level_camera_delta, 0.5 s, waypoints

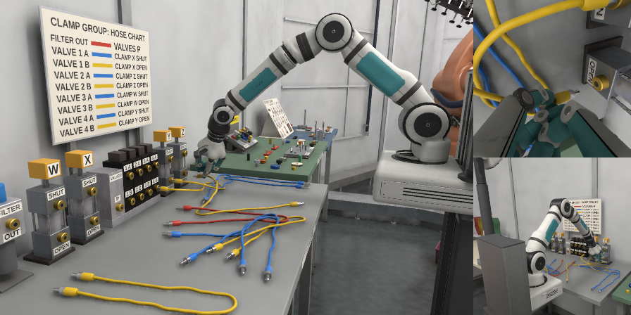R -114 334 1244, -29 91 31, -11 -35 93, 14, tips 0 -9 147, -20 7 93, 16 21 146, -6 8 147, 12 4 124. Base. Camera 393, 0 22 98, 100 -1 0

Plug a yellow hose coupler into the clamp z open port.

R500500500500500500486t500503498i500500501m500500500r502496498l500500500 B500500500
